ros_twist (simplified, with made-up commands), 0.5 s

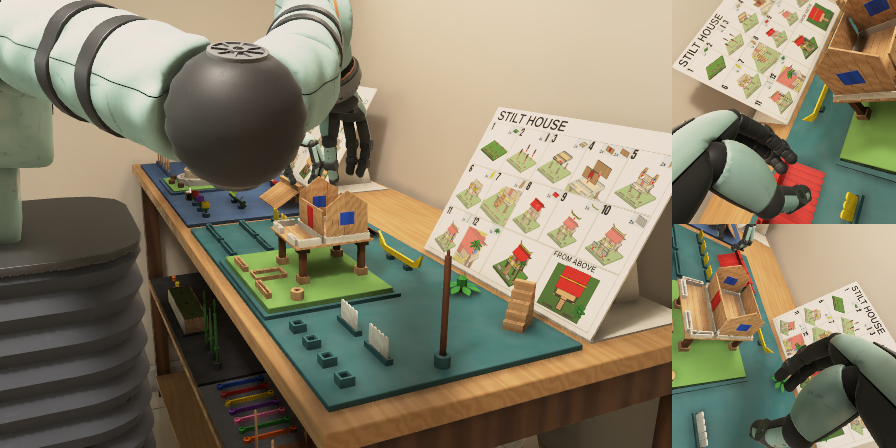R 410 -191 228, 1 1 -100, 80 60 1, 40, tips 13 13 104, 18 66 105, 3 65 106. L 495 176 137, 5 -4 -100, -84 53 -7, 22, tips 13 -22 104, 18 -57 105, 4 -57 105. Base. Camera 77 -902 388, 40 87 -28, 91 -41 0

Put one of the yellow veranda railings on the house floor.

right_twist: {linear: {x: 0.000, y: 0.000, z: 0.000}, angular: {x: 0.00, y: 0.00, z: 0.00}}
right_gripper: {position: 0.040}
right_thumb: {thumb_x: 0.000, thumb_y: 0.000, thumb_z: 0.000}
right_index: {index_x: 0.000, index_y: 0.000, index_z: 0.000}
right_middle: {middle_x: 0.000, middle_y: 0.000, middle_z: 0.000}
left_twist: {linear: {x: 0.000, y: 0.002, z: -0.074}, angular: {x: 0.01, y: 0.02, z: 0.61}}
left_gripper: {position: 0.022}
left_thumb: {thumb_x: 0.000, thumb_y: 0.000, thumb_z: 0.000}
left_index: {index_x: 0.000, index_y: 0.000, index_z: 0.000}
left_middle: {middle_x: 0.000, middle_y: 0.000, middle_z: 0.000}
cmd_vel: {linear: {x: 0.000, y: 0.000}, angular: {z: 0.000}}
